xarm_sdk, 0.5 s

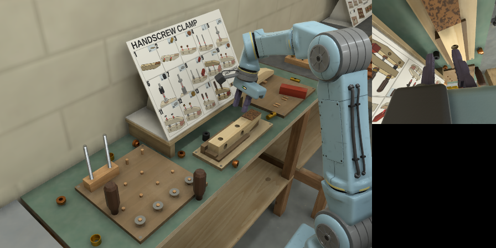R 493 -170 105, 9 21 -97, -97 23 -4, 29. Base. Camera 11 637 665, 54 -62 -57, -75 -66 0
arm.set_servo_cartesian([493.3, -170.4, 105.1, -177.7, 12.9, -102.7])
arm.set_gripper_position(347)
base.move(0.0, 0.0, 0.0)

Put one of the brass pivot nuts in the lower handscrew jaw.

arm.set_servo_cartesian([467.6, -273.6, 71.6, -178.9, 2.8, -96.3])
base.move(0.0, -0.2, 0.0)
